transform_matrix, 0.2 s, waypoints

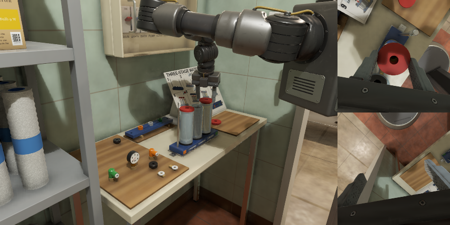R 291 -125 423, 0 0 -100, 0 100 0, 110. L 466 249 182, 18 -16 -97, -66 -75 0, 57. Base. Camera -445 726 481, 89 -30 -34, -31 -95 1
right matrix: -1.000 0.002 0.000 0.291 0.002 1.000 0.001 -0.125 0.000 0.001 -1.000 0.423; gripper: 0.110
left matrix: 0.730 -0.659 0.182 0.466 -0.639 -0.752 -0.161 0.249 0.243 0.002 -0.970 0.182; gripper: 0.057
base: 0.000 0.000 0.000

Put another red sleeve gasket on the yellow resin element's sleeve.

right matrix: -1.000 0.002 0.000 0.291 0.002 1.000 0.002 -0.126 0.000 0.002 -1.000 0.423
left matrix: 0.730 -0.659 0.184 0.466 -0.639 -0.753 -0.161 0.249 0.244 0.000 -0.970 0.176; gripper: 0.052
